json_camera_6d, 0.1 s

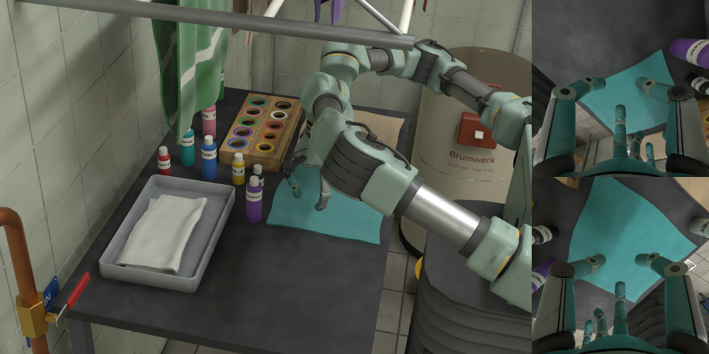R 140 -45 1679, -5 81 58, 97 18 -17, 49, tips 0 -32 147, 28 16 147, -29 16 147. L 100 38 1556, -5 82 58, -97 -18 17, 50, tips 0 33 146, 28 -16 147, -29 -16 146. Base. Camera 1027, 3 -82 -57
{"right": {"position": [0.140, -0.045, 1.679], "rotation": [0.243, -0.552, 0.797, 0.969, 0.184, -0.167], "gripper": 0.049, "thumb": [0.000, -0.032, 0.147], "index": [0.028, 0.016, 0.147], "middle": [-0.029, 0.016, 0.147]}, "left": {"position": [0.100, 0.038, 1.556], "rotation": [-0.236, 0.551, -0.800, -0.970, -0.176, 0.166], "gripper": 0.050, "thumb": [0.000, 0.033, 0.146], "index": [0.028, -0.016, 0.147], "middle": [-0.029, -0.016, 0.146]}, "base": [0.000, 0.000, 0.000]}

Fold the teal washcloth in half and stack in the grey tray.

{"right": {"position": [0.154, -0.038, 1.707], "rotation": [0.243, -0.555, 0.796, 0.970, 0.168, -0.178], "gripper": 0.050, "thumb": [0.000, -0.032, 0.147], "index": [0.028, 0.016, 0.147], "middle": [-0.028, 0.016, 0.147]}, "left": {"position": [0.115, 0.045, 1.586], "rotation": [-0.237, 0.555, -0.797, -0.971, -0.166, 0.173], "gripper": 0.050, "thumb": [0.000, 0.033, 0.146], "index": [0.028, -0.016, 0.146], "middle": [-0.029, -0.016, 0.146]}, "base": [0.000, 0.000, 0.000]}
